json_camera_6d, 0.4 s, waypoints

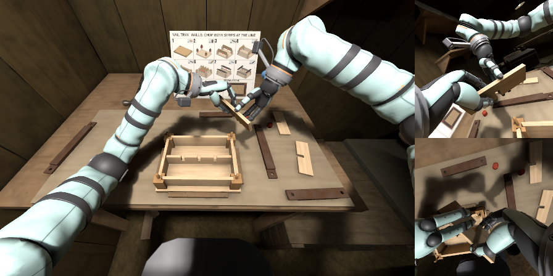R 93 -67 407, -79 61 5, 37 41 83, 40, tips 13 13 104, 21 65 105, 5 65 105. L 68 -90 434, 52 63 58, -79 61 4, 4, tips 13 -30 105, 21 -46 105, 4 -46 105. Base. Head 1 42. Camera 462, 0 -63 -77
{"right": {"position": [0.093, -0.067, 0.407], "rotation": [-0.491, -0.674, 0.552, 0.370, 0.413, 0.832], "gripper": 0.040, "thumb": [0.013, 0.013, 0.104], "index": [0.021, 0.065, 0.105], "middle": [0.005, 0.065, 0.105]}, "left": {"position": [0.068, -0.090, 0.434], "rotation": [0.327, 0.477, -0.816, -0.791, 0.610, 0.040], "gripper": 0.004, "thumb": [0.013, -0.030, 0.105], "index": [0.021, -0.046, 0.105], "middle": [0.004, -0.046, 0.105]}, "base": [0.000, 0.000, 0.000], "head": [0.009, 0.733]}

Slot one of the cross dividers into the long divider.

{"right": {"position": [0.094, -0.067, 0.407], "rotation": [-0.491, -0.674, 0.552, 0.370, 0.413, 0.832], "gripper": 0.047, "thumb": [0.013, 0.007, 0.104], "index": [0.021, 0.070, 0.105], "middle": [0.006, 0.070, 0.105]}, "left": {"position": [0.068, -0.090, 0.434], "rotation": [0.327, 0.477, -0.816, -0.792, 0.610, 0.040], "gripper": 0.000, "thumb": [0.015, -0.050, 0.097], "index": [0.018, -0.036, 0.101], "middle": [0.004, -0.038, 0.100]}, "base": [0.001, 0.000, 0.000], "head": [0.011, 0.733]}
